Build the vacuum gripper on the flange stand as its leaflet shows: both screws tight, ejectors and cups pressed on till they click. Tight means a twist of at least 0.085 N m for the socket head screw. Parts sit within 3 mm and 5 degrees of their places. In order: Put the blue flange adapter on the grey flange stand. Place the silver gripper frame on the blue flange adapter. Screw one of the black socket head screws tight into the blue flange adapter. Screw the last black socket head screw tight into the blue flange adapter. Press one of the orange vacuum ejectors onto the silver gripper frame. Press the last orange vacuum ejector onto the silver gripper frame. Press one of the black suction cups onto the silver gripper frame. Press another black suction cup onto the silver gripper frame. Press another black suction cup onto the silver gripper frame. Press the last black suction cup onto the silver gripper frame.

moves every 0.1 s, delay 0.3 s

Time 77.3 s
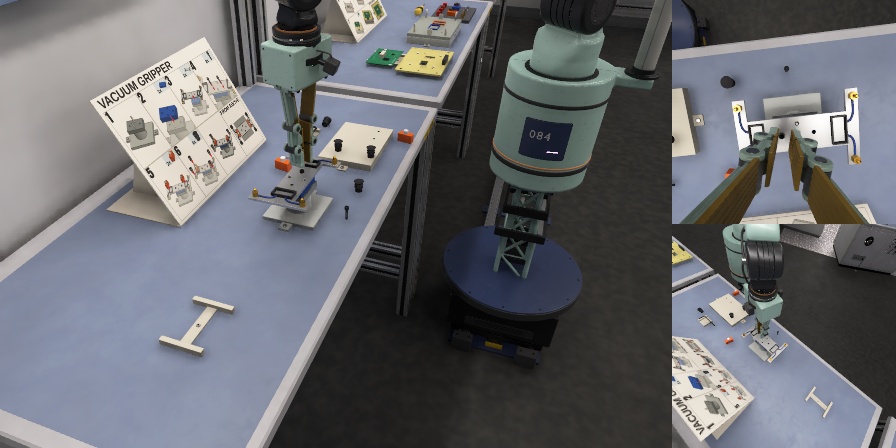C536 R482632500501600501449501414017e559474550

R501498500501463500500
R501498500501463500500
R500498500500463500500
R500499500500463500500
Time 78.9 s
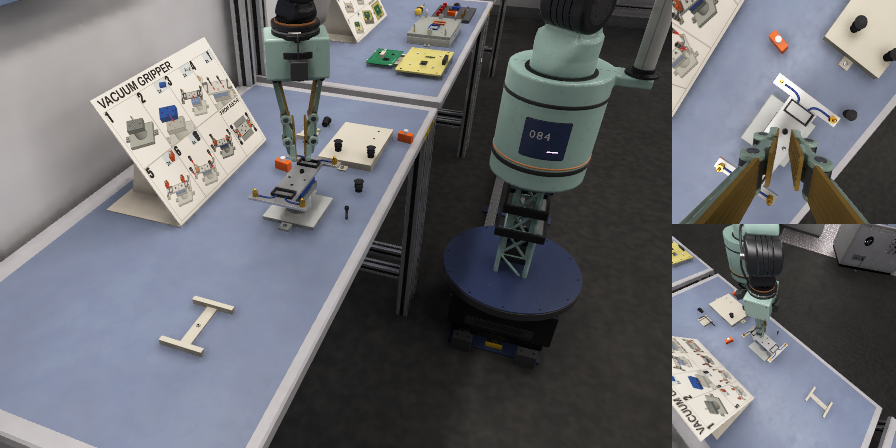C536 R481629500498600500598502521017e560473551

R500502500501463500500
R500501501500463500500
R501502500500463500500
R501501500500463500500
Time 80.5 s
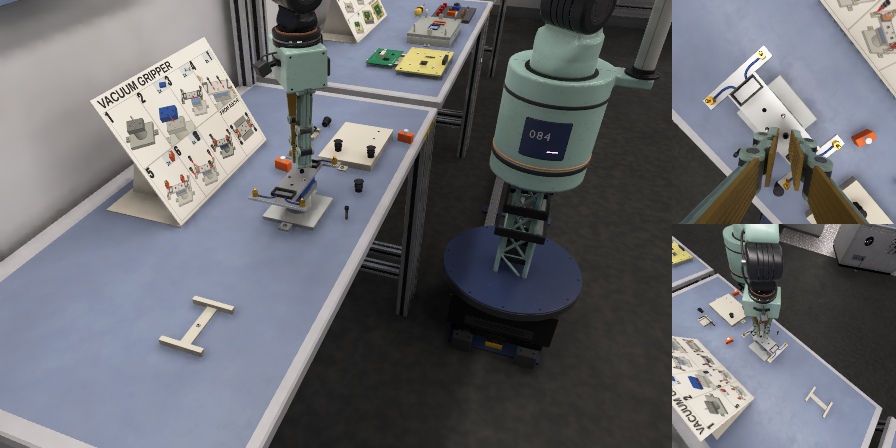C536 R482633500500600498463501593017e559475550

R499511501
R500512501
R501509500
hold
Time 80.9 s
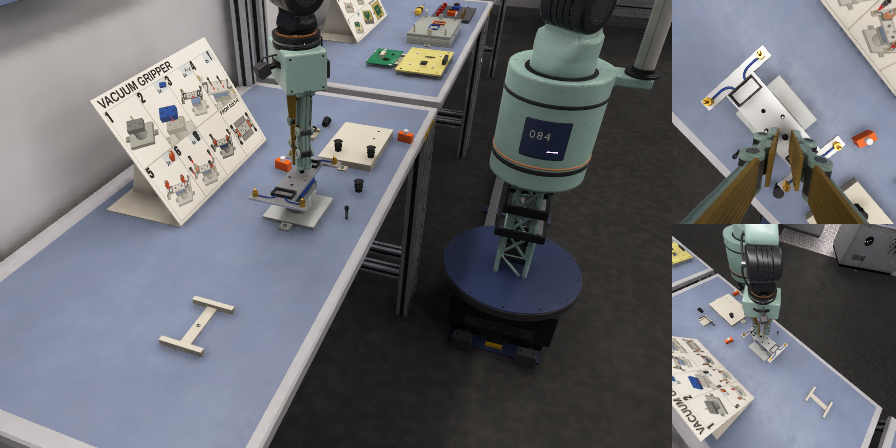C536 R482635500500600499464501593017e558475550

R500501500
R500500500500500500483
hold
hold
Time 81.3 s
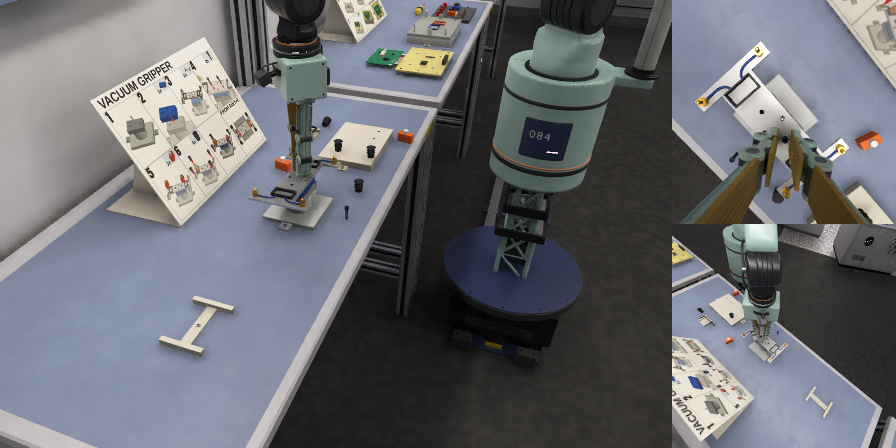C536 R482638500500600499464501593017e557477549

hold
hold
hold
hold
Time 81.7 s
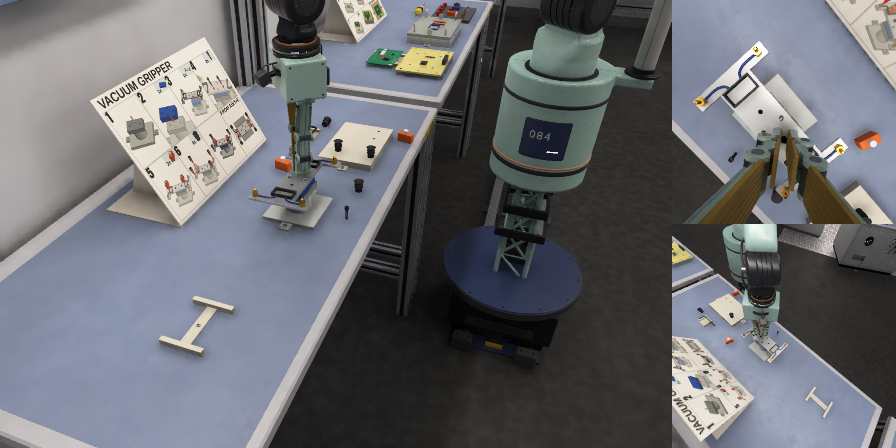C536 R482638501500600499464501593008e557477549

hold
R500500499499517500500
R500500498499534500500
R500500498500540500500
R500501498500540500500
R500501498499540500500
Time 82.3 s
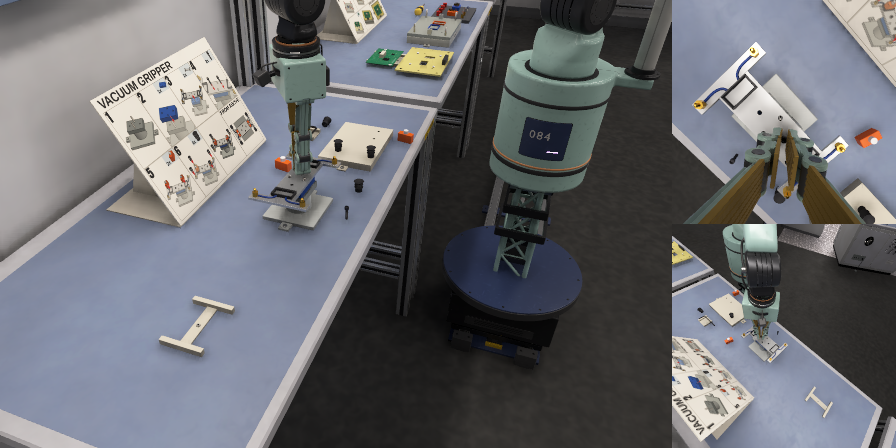C536 R482638501499600499473501596008e557477549

R500501498499540501500
R500501498499541501500
R500501498499541500500
R500501498499540499500
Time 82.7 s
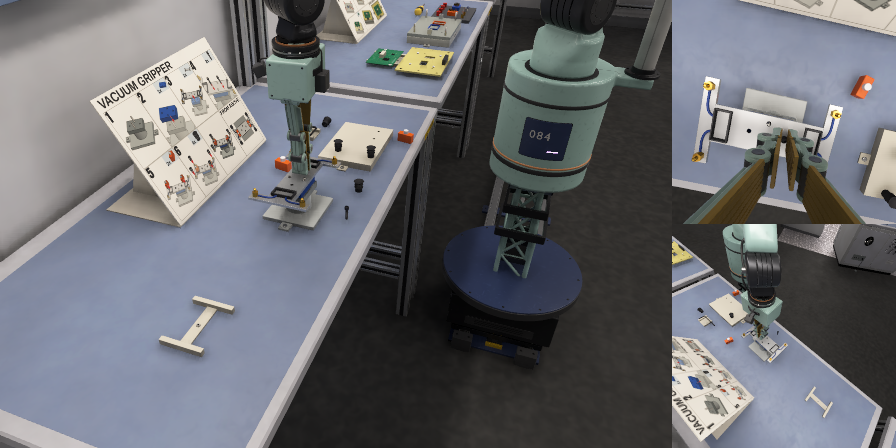C536 R482638501499600499534501594008e556477549

R500501498499540500500
R499500498499540501500
R499500497499540500500
R499500497499540499500
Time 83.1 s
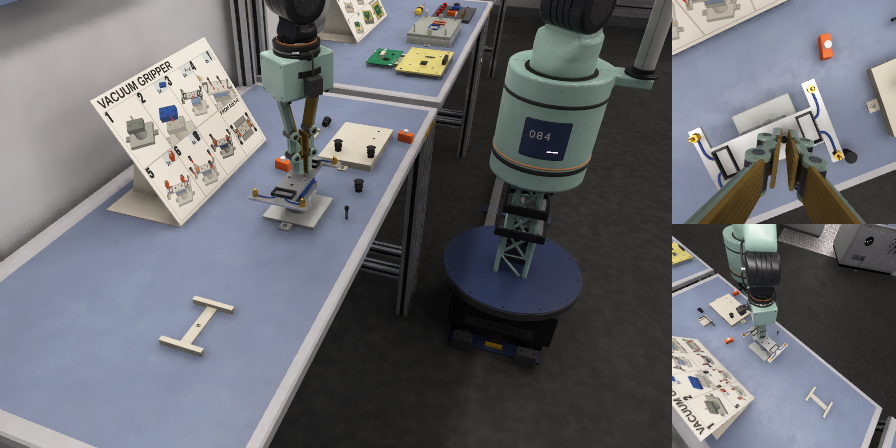C536 R482638501498600500582501557008e557477549

R499500498499540500500
R499500498499540501500
R499500498499540501500
R499500498499541500500
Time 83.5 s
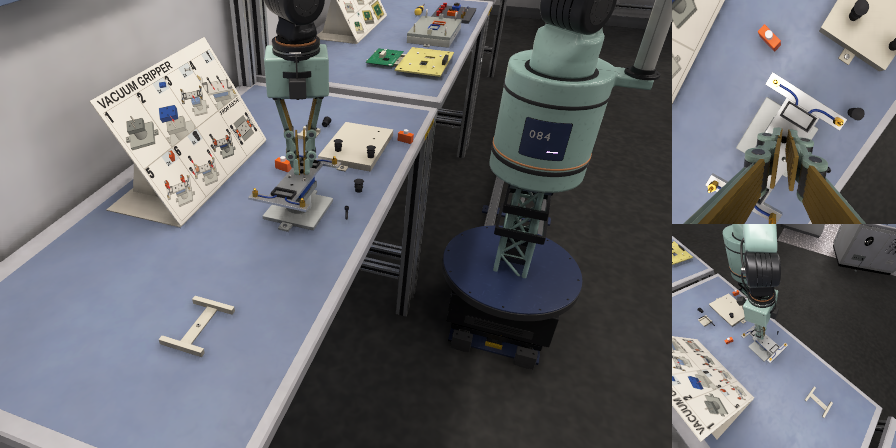C536 R482638501499600501600501499008e556477549

R499501498499541500500
R499501498499541500500
R499501498500540500500
R499501498500540501500
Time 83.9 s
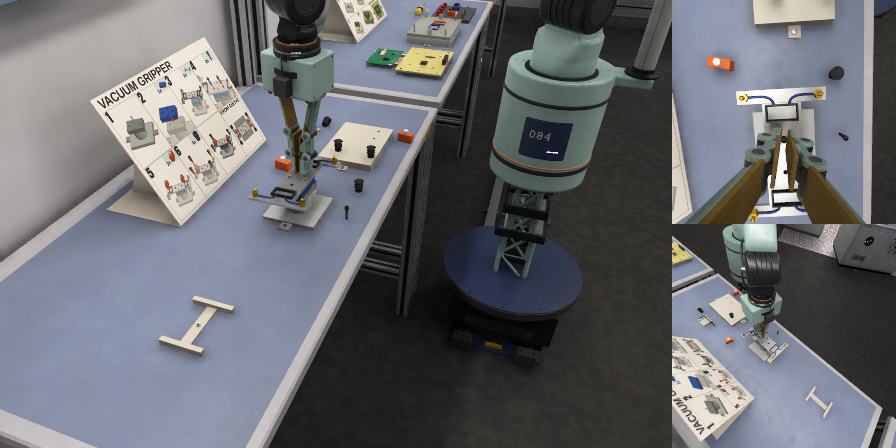C536 R482638501499600502581502441008e557477549

R499501498499541501500
R499501499499540501500
R499501499499540500500
R499501499499540500500
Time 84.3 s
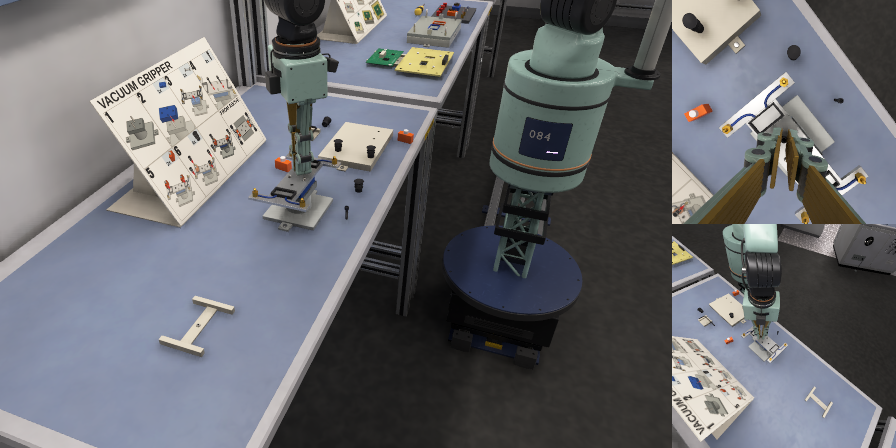C536 R482638501500600503532503405008e557477549

R499501499499540500500
R499501499499541500500
R499501499499541500500
R499502499499540500500
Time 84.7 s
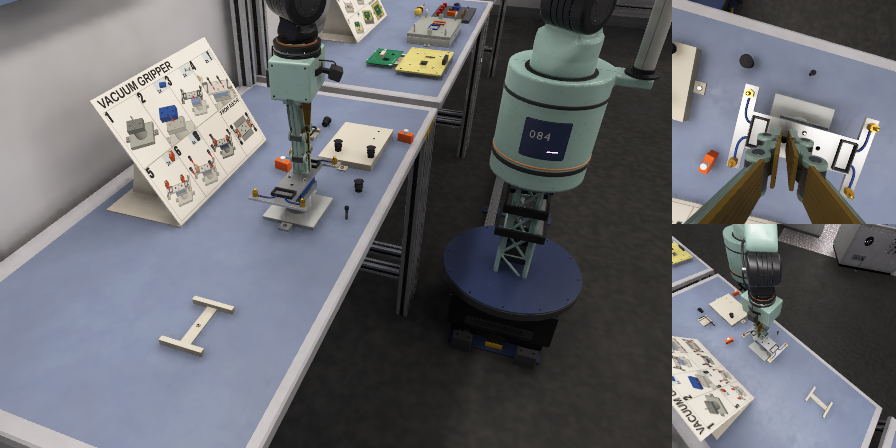C536 R482639501501600502471502404008e557477549

R499502499500540500500
R499502499500540500500
R499501499500540501500
R499501499499541501500
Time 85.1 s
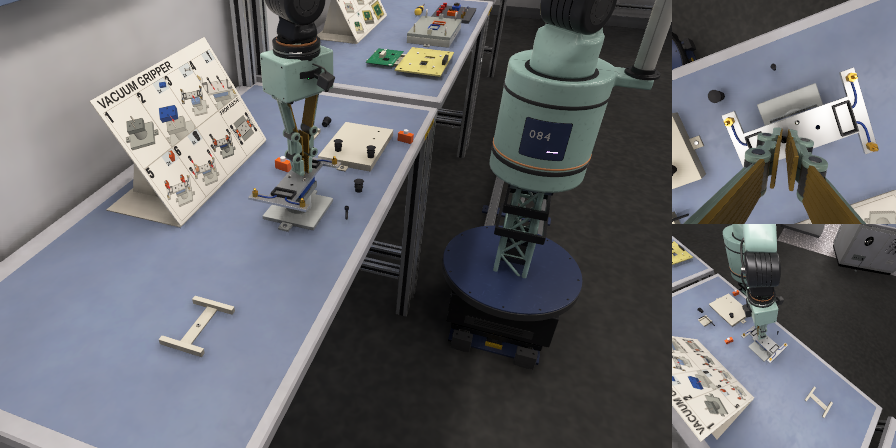C536 R482639501502600500421502439008e556477549

R499501499499541501500
R499501499499540500500
R499501499500540500500
R499501499500541500500
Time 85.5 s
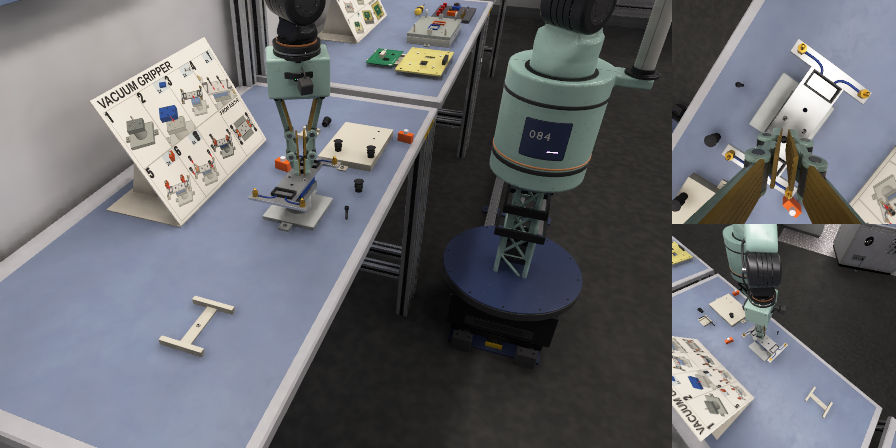C536 R482639501501600500400501496008e557477549

R499501499499534500500
R499501499499518501500
hold
hold
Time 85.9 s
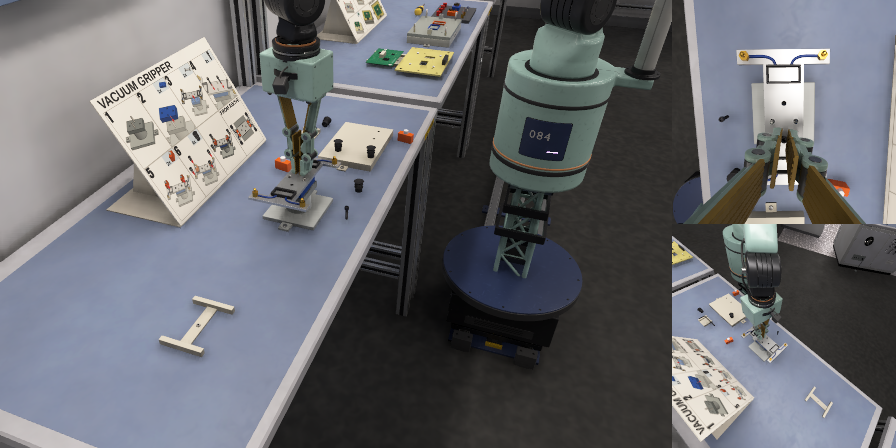C536 R482639501501600499416501555008e556477549

R499501499500500500514
R499501499500500500508
hold
hold
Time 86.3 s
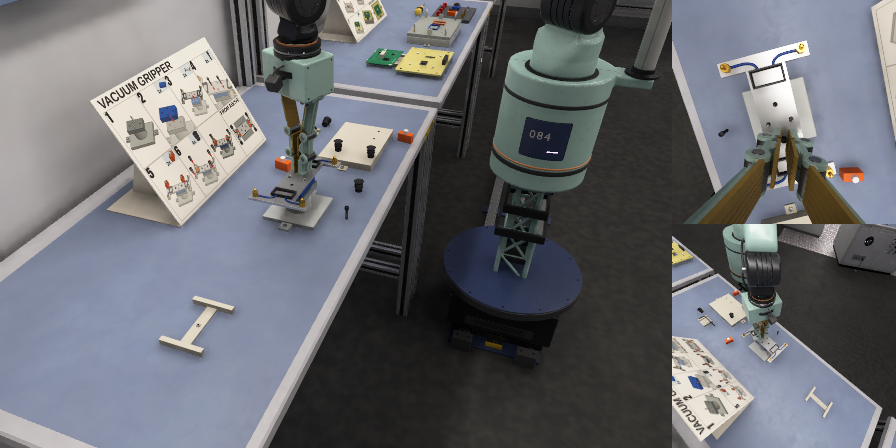C536 R482639501500600499426501567008e557477549

R500499500500499500500
R500498500500487500500
R500496500500470500500
R500495500500461500500
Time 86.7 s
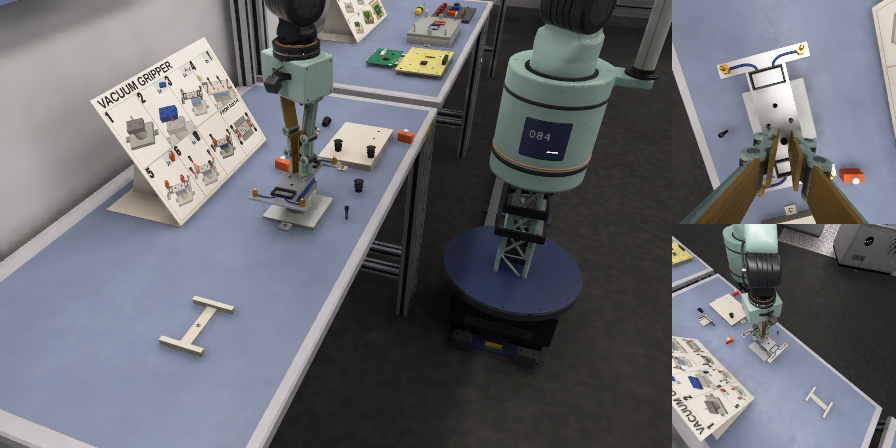C536 R482639500500600499426501567016e556477549

R500497500500460500500
R500500500500461500500
R500500500500460500500
R500500500500460500500
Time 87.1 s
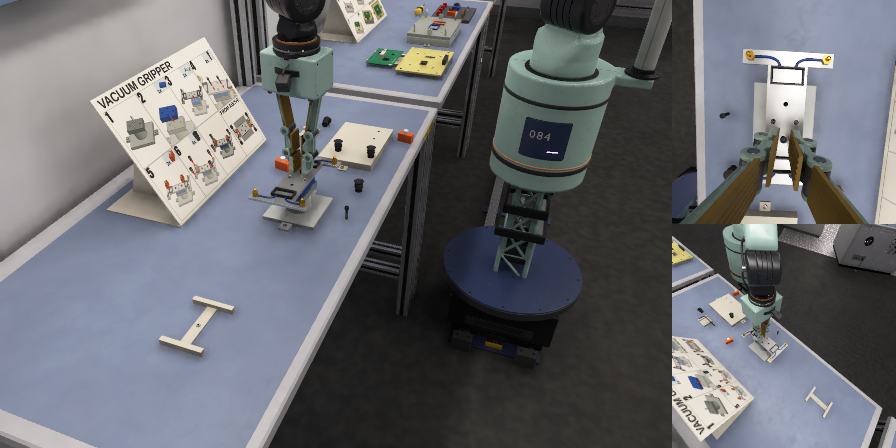C536 R482637500501600499406501535016e557476549

R500500500500460500500
R500500500501460500500
R500500500501461500500
R500500499500461500500
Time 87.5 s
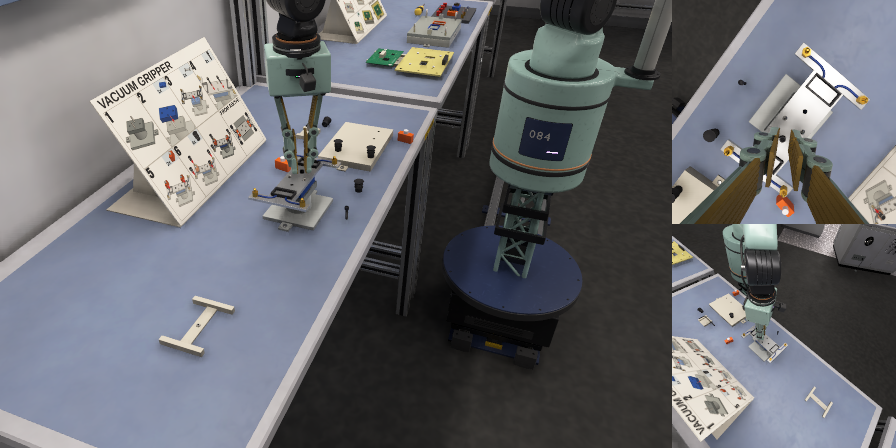C536 R482637501501600499403501474016e557476550

R500500500500460500500
R500500500500460500500
R500500500500461500500
R500501500501461500500
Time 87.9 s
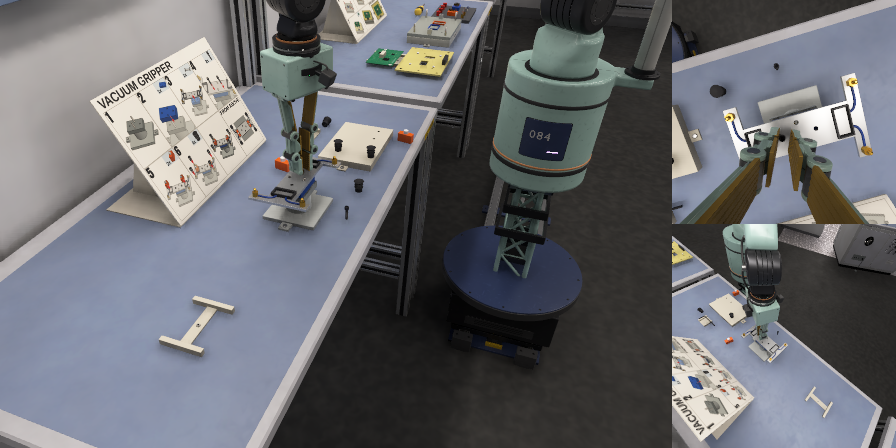C536 R482637501501600501436501423016e557476549

R501500500501460500500
R500500500500460500500
R500500501500461500500
R500500500500461500500
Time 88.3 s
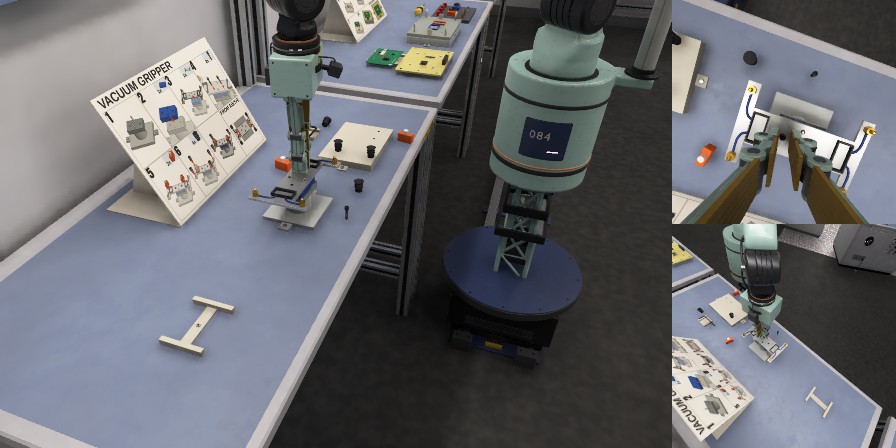C536 R482637501500600502492502400016e557476549

R500500500500460500500
R499499500500460500500
R500500500501460500500
R500500500501461500500
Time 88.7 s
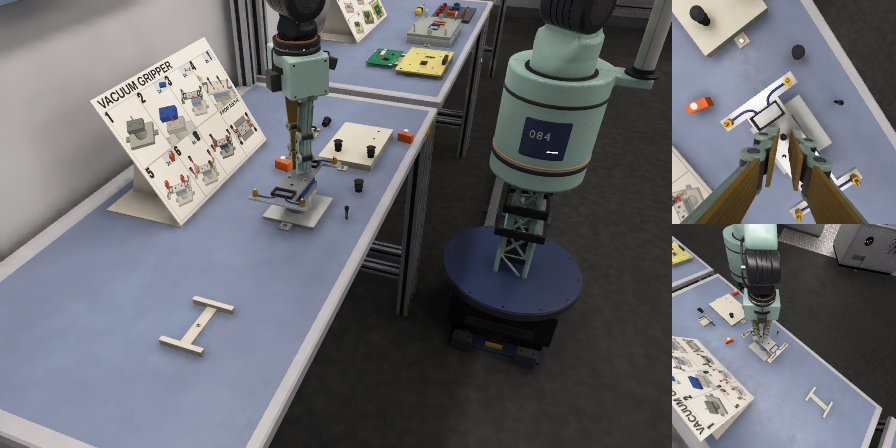C536 R482637501499600502552502414016e557476550

R500500500500461500500
R500500501500460500500
R500500500500460500500
R500500500500460500500
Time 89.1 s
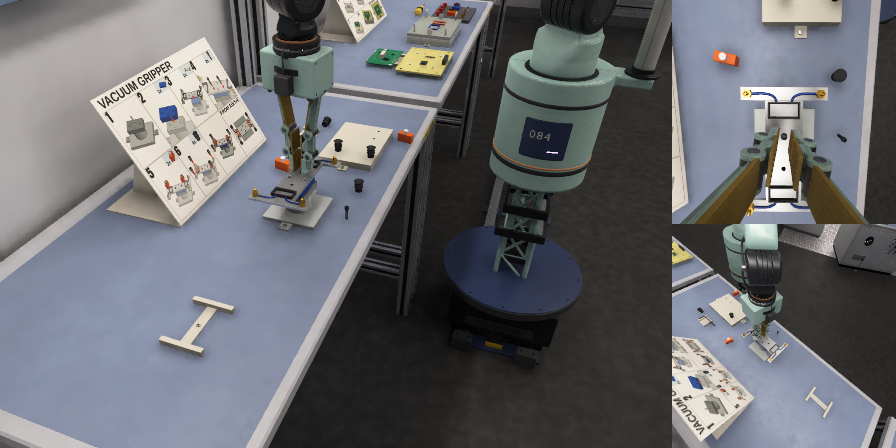C536 R481637500498600502592502460016e557476549

R500500500500460500500
R500500500500461500500
R500501500500461500500
R500501500500460500500
